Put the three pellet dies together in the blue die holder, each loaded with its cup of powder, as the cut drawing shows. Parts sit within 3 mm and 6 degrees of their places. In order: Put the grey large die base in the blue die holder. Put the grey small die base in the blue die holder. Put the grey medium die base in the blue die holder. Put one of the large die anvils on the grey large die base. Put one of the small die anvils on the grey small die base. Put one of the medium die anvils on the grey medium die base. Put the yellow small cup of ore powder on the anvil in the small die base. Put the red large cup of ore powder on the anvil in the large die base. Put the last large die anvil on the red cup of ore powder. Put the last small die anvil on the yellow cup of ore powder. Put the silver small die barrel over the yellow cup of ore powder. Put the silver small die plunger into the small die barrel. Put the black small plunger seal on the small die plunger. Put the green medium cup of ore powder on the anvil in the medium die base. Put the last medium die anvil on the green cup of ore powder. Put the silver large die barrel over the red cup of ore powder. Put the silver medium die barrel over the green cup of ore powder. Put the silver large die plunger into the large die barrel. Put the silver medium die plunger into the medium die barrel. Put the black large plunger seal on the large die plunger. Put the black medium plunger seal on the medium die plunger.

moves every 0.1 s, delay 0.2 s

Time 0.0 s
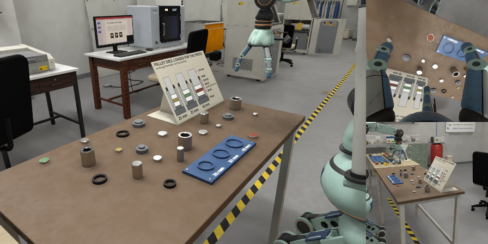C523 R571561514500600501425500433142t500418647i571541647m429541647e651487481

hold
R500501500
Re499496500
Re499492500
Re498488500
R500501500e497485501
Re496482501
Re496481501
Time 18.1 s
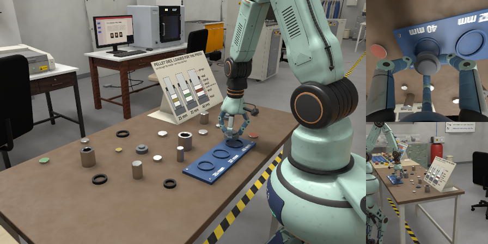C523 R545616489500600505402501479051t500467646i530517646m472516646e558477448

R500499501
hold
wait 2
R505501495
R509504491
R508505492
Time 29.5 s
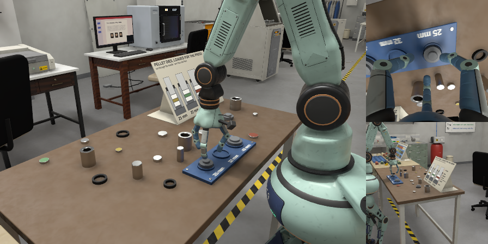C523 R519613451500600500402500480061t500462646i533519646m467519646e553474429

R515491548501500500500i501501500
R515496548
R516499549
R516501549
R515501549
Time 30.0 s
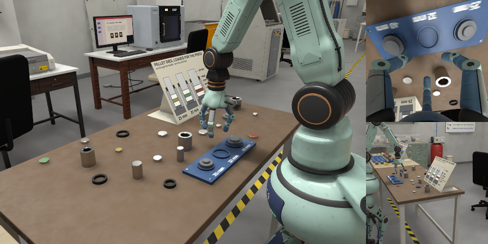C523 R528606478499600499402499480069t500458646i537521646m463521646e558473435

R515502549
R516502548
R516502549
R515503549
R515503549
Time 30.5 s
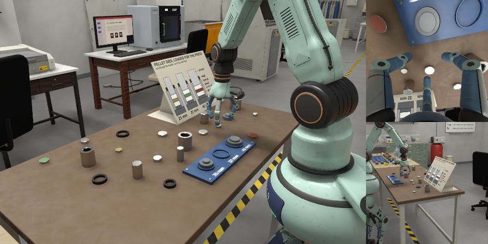C523 R536606502500600499402500480069t500458646i537521646m463521646e558478450

R515503549
R515503548
R515503547
R515507547501500501500
R514512545
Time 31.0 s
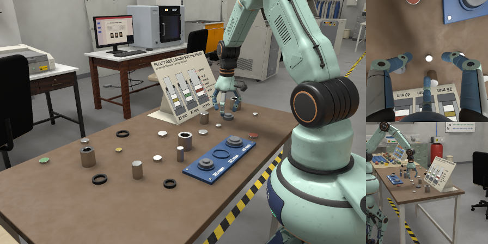C523 R545607531500600499402500480069t500458646i537521646m463521646e559486467

R513515541
R511515535
R508514527
R506511519
R503506509
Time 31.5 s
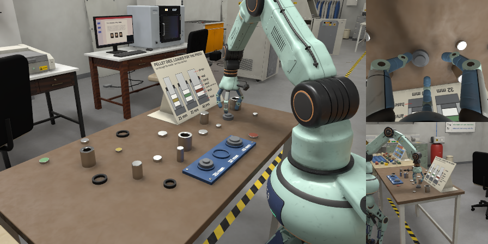C523 R552614553499600499402499480069t500458646i537521646m463521646e563499483

R501502502
hold
hold
R500509500
R501518499500499499500
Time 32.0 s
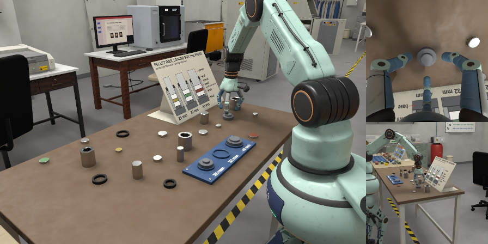C523 R553616557499600500402499480069t500458646i537521646m463521646e563503487

R501518499
R500513500
R500508500
R500505500
hold
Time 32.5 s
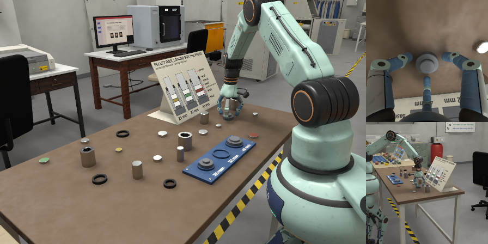C523 R554623557500600500402500479069t500458646i537521646m463521646e563507490

hold
Rt500505500i496498500m504497500
hold
Rt500502500i497498500m503498500
Rt500508498i489494497m511494497
Rt500503499i496498499m504498499
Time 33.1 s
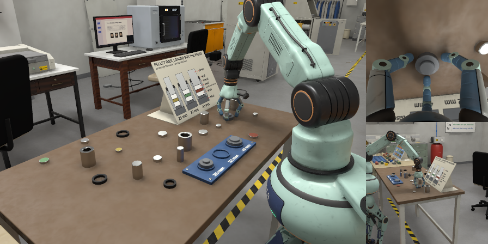C523 R554624557500600500402500479065t500460646i535520646m465520646e563507490

Rt500510498i489494497m511494497
Rt500502501i503501501m497502501
Rt500499502m497502502
Rt500505499i492495498m508495498
Rt500515495i479488493m521488493
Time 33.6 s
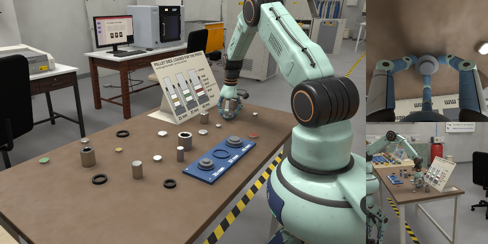C523 R554624557500600500402500479050t500468646i529517646m472516645e563507490

Rt500521492i472484488m527484487
Rt500520492m525486488
R500500500
Ri475486488
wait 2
R500495500
R500490499
R498483492
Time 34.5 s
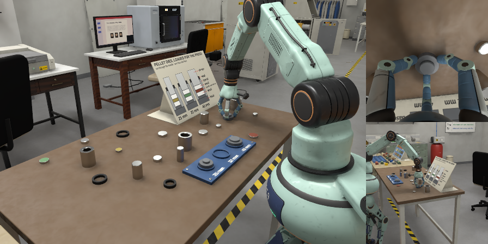C523 R554624557500600500402500479045t500469646i527515646m474514646e563507490

R495479484
R492475473
R490474464
R489475459
R489478458499501500500
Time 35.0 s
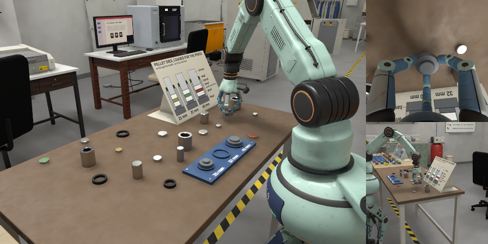C523 R551614548500600501402500479045t500469646i527515646m474514646e562499483

R488486455
R487495452i475485488m525487488
R486498451
R487499452
R487502452
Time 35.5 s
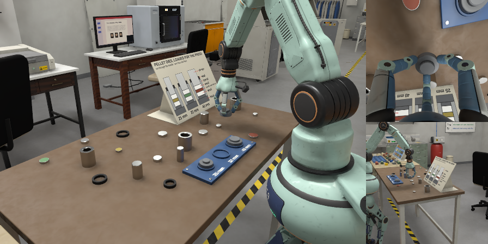C523 R545607526500600501402500480045t500469646i527515646m474514646e560484465

R487504452
R487505452
R487505452
R487505452
R488506453
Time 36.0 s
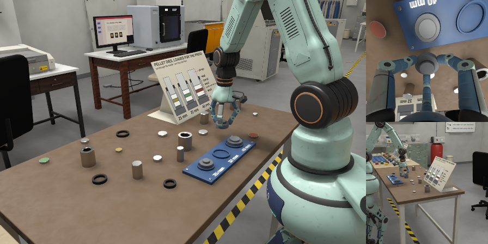C523 R537609496500600500402500480045t500469646i528515646m474514646e557478450

R489508458
R490509464
R492509472
R495508481
R498504490
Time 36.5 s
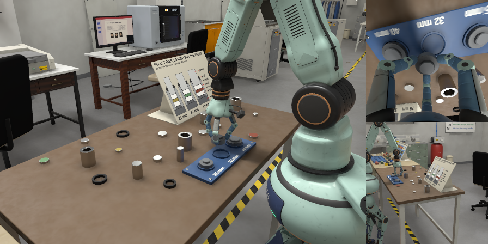C523 R530614474500600500402500480045t500469646i528515646m474514645e555475440

R499500497
R500499500500501500500
hold
hold
R506502495
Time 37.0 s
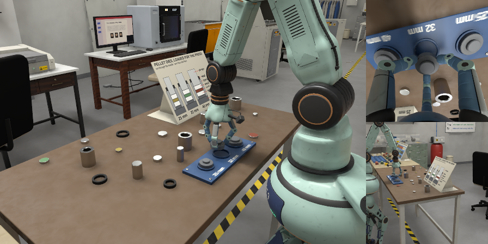C523 R530616470500600500402500480045t500469646i528515646m474514646e553476439

R511504490
R509505492
R504506497
R501507499
R500506500i475485487
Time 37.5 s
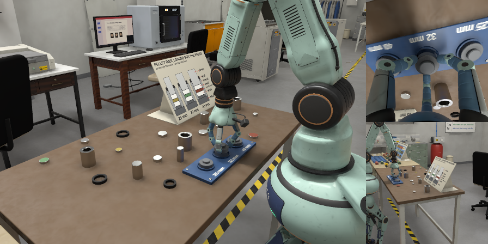C523 R533618467500600500402500480045t500469646i528515646m474514646e553476439

R500505500
R500505500t500514495i480488491m519490492
Rt500505499i493496498m507496498
Rt500499500i501501500m499501500
Rt500497500i502502500m497502500
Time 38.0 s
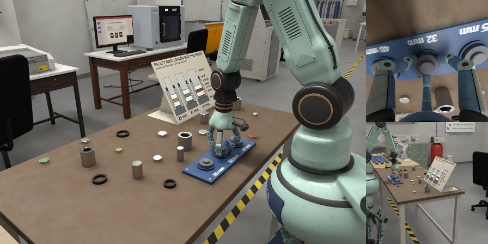C523 R533621467500600500402500480045t500469646i528515645m474514645e550478441

Rt500496499i504503500m496503500
Rt500493500i506505501m492505501
Ri505504501m494504501
hold
hold
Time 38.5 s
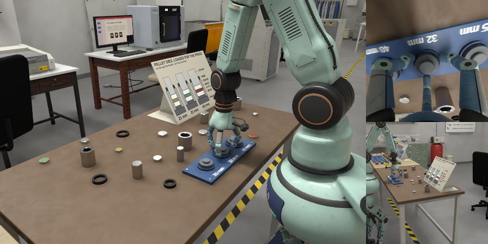C523 R533622467500600500402500480056t500463646i532518646m469517646e550478442

hold
R500491500
R500484500
R501489499
R500496500
hold
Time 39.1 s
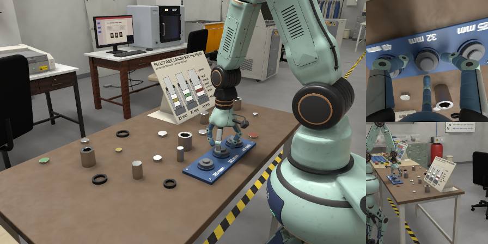C523 R533618467500600500402500481064t500460646i535520647m465520646e553476439

hold
Rm499501500
Rt500493502i505503502m494504502
Rt500484503i517510503m483510503
Rt500468502i525515502m475514502
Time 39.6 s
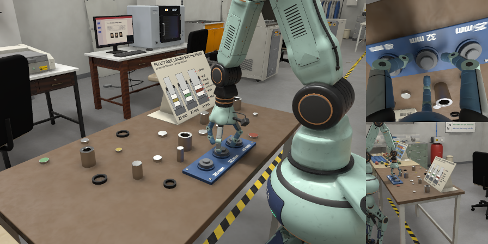C523 R533617467500600500402500480065t500460646i535520647m465520647e554475438

Rt500466499i527515499m474515499
Rt500475497i521512497m479512497
Rt500489497
Ri505503498
hold
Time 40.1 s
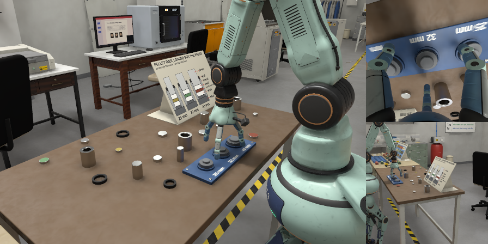C523 R533617467500600500402500480142t500419647i568539648m432539648e554475438

hold
R499495503
R498489509t500506501i495497500m505497500
R495486520t500513500i490494500m510494500
R492486530500499500500t500512500i490494500
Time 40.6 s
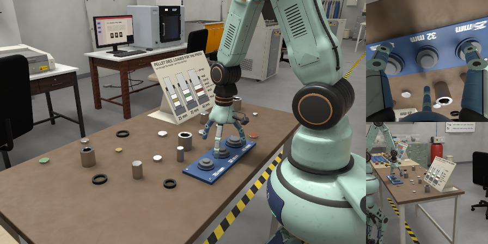C523 R533615468500600500402500481142t500418646i571541647m430541647e554475438

R489486539t500509499i491495499m509495499
R488487544t500506500i490495500m509495500
R488491547t500505500i490494500m509495500
R488498548t500505500i489494500m510494500
R488513544t500506500i490494500m509495500
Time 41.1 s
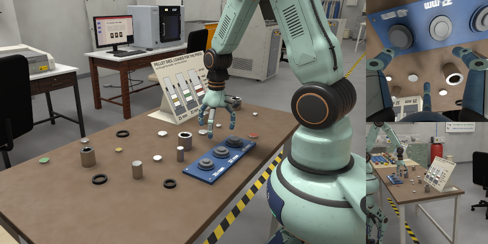C523 R528608487500600500402500480112t500434647i555532647m445532647e556476442

R489526539t500508500i490494500m510495500
R491529534t500508500i490494498m510494500
R493526530t500509500i490494494m510494496
R494521523t500509500i490494490m510494492
R496516515t500508500i495497494m510494488
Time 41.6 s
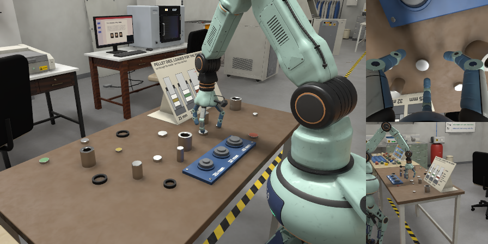C523 R522616508501600499402500480085t500444647i541523646m458525647e548487459

R498509507t500511494i496498494m504498494
R500503502t500512491i497499496m503498495
Rt500512488
Rt500508497i495497497m506496496
Rt500499501i500500499m500500499
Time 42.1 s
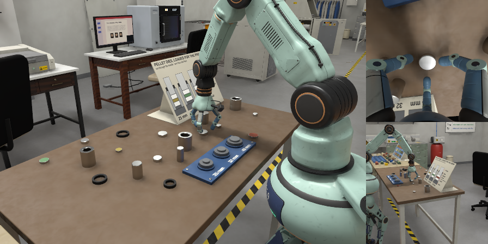C523 R521623515500600500402500480054t500462640i529517635m471517635e545493467

Rt500500498
R500505499
R500510498t500501497
R500512499
R500511500
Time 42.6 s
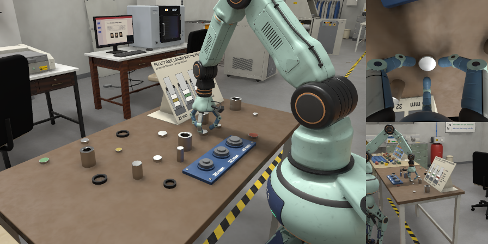C523 R521625515500600500402500480050t500467634i528517634m471516634e545493467

R500508500500499501500
R500505500
Rt500501499
hold
Rt500502499
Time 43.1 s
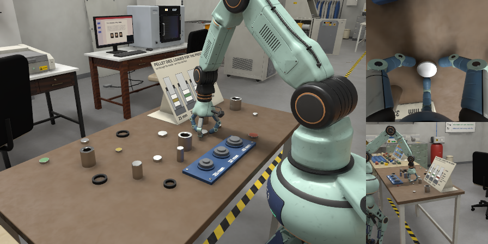C523 R521629515499600500402499479050t500467634i528517634m471516634e543496469

Rt500503500i496498499m504498499
Rt500505499i493495497m508496497
Rt500506497i490494495m510494495
Ri494496496m506496496
Rt500504497i495497497m505497497
Rt500504498i495497498
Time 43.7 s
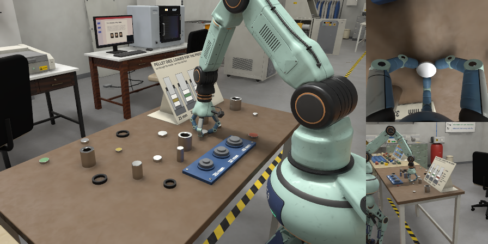C523 R521629515499600500402499479036t500472632i522513631m478512631e543496469

Rt500507499i493496498m507496498
hold
Rt500506498i493496497m507496497
hold
hold
R500496500
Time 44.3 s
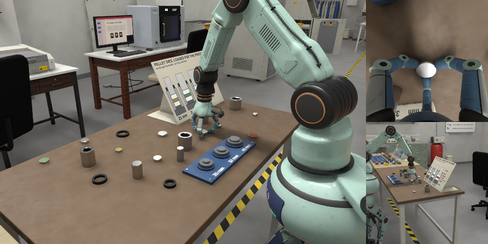C523 R521629515499600500402499479035t500474632i521512631m478512631e543496469

R500491499
R505485494
R511482489
R519481481
R526482474500501499500
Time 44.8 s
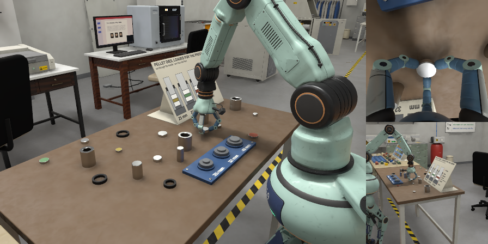C523 R522624513499600500402499479035t500474632i521512631m479513631e545494467

R529485469
R530488468
R529491471
R526494474
R520498480499500499500
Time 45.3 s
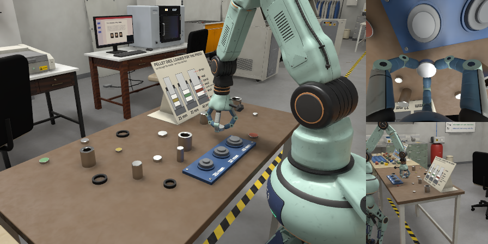C523 R537616498500600501402500480035t500474632i521512631m479513631e553482455

R514501486
R507502493
R502501497
hold
hold
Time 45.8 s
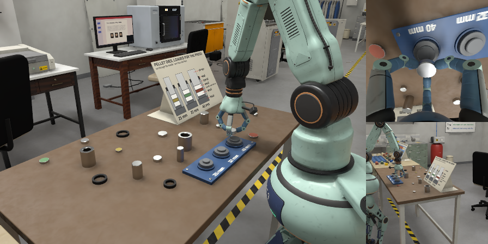C523 R545616490500600500402500480035t500474632i521512631m479513631e558478450

R506502495
R511504491
R509505492
R504506496
R501506499
R500504500
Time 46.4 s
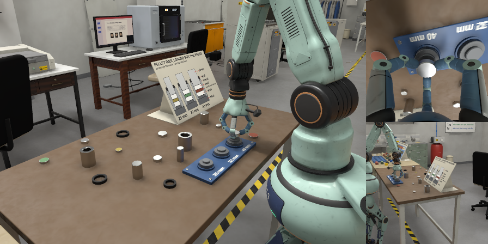C523 R548618487500600500402500480035t500474632i521512631m479513631e558477450

R500502500
R500501500
hold
R500501500t500504498i494497497m506497497
Rt500501499i498499499m502499499
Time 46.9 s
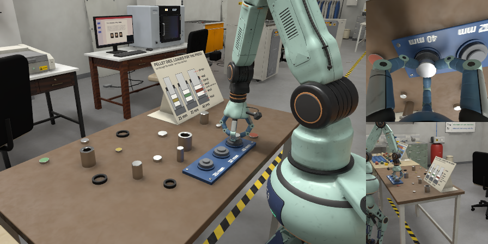C523 R548620487500600500402500480035t500474632i521512631m479513631e557478452

Rt500499500i501500500m499500500
Rt500497500i503502500m497501500
Rt500495500i504502500m496502500
R500500500t500494501i506504502m494503502
Rt500497501i504503502
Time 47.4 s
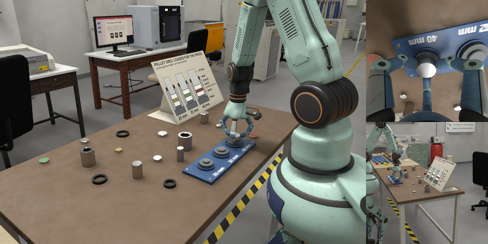C523 R548620487500600500402500480039t500471632i523513631m476513631e557479452

Rt500499501m497502502
hold
hold
R500493500
R500485502500501500500
R498481510500503500500
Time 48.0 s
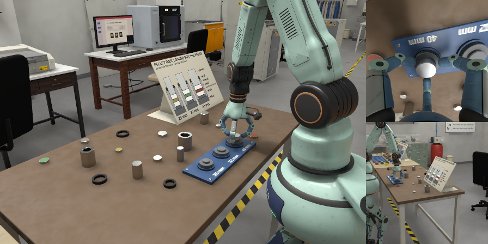C523 R548620487500600500402500480050t500467634i528517633m471516634e557479452

R496482520500505500500t500505499i496497499m504497499
R493490532500508500500
R491500541500510500500m504498499
R491508545500511500500
R491512545500511500500t500501500
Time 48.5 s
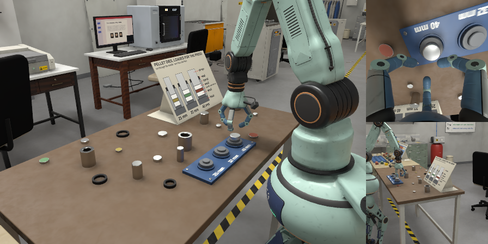C523 R547612495500600500401500487043t500471633i525515633m474515633e560477450

R491513544500511500500
R491513543501510500500
R492514539501509501500
R494513534501508501500
R495511526501507500500
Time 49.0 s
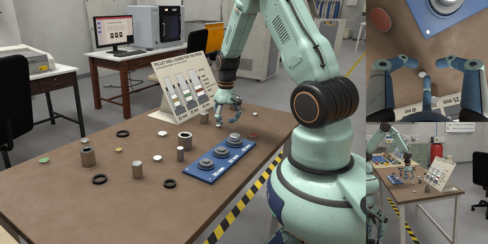C523 R542617517501600499400501506040t500472633i524514632m476514633e556488467

R496509518501505500500
R498505509
hold
hold
hold
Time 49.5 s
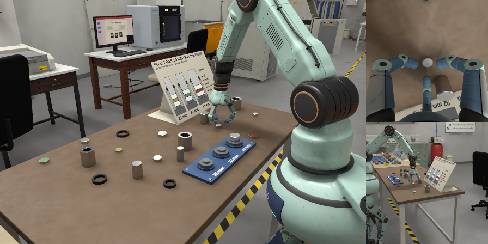C523 R539623532500600499402500519040t500473633i524514632m476514633e554496476

R499506498
R499511497
R499512498
R499511500
R500508500
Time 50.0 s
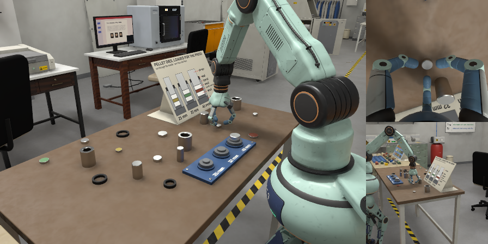C523 R539625532500600500402500519040t500473633i524514632m476514633e554497477

R500505500
hold
hold
Rt500503500i497498500m504498500
Rt500502499i497498499m503498499
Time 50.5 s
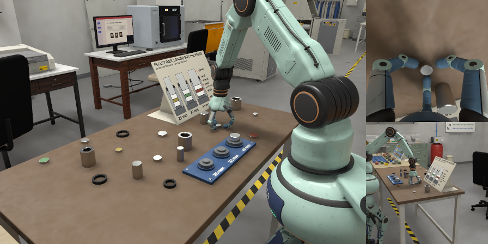C523 R539629531500600500402500519040t500473633i524514632m476514633e553499479

Rt500503500i497499500m503498500
Rt500502499i497499499m503498499
Rt500501500i499500500m501500500
Rt500501499i497498499m503498499
Rt500503501i497498501m503498501
Rt500504501i497498501m504498501
Rt500504501i497498501m504498501
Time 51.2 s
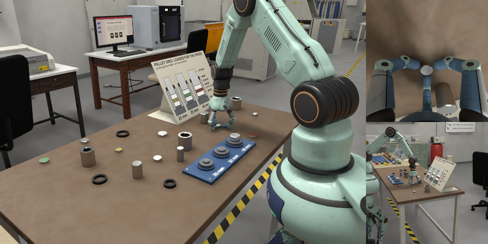C523 R539629531500600500402500519031t500476632i520512632m480512632e553499479

Rt500504500i496497500m505497500
Rt500499500i496497500m501499500
Rt500500499i498499499m502498498
Rt500503497i495498496m506497495
Rt500506497i494497495m508496495
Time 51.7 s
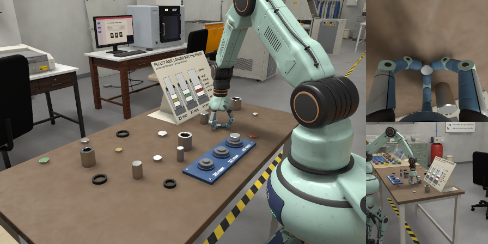C523 R539629531500600500402500519022t500479633i516509633m484509634e553499479

Rm507497496
Rt500504498i495497497
hold
Rm506496497
hold
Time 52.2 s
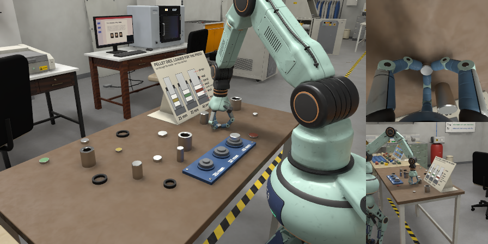C523 R539629531500600500402500519020t500481632i515509632m485509632e553499479

hold
R500495500
R500489499
R498482493
R496477485
